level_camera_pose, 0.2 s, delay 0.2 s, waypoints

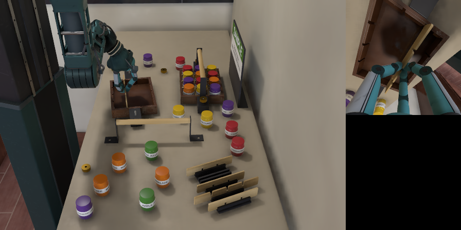R -190 734 1182, 1 100 1, -99 1 -15, 0, tips 0 -11 152, 5 3 151, -5 3 151. Base. Camera 1632, 0 59 81, 100 1 0
R453683546501600501401501485000t500500500i500500500m500500500 B500500500

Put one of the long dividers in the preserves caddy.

R453684546500600503401500484039t500530478i467481467m532481468
